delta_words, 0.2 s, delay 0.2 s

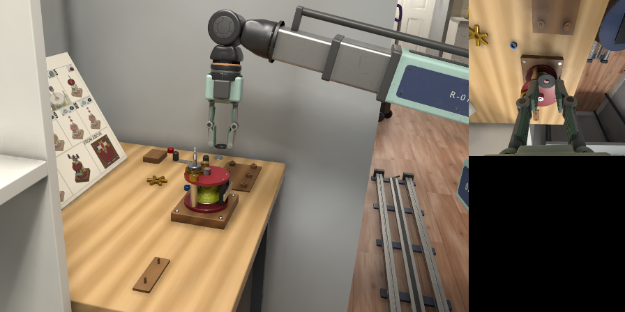R -13 329 930, -2 98 -17, 99 0 -13, 26. Base. Camera 466, 2 36 93, 100 -4 0

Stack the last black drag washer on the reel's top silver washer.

R left 48 up 35 near 59 tipnear 1 ccw 8 close 2 B500500500
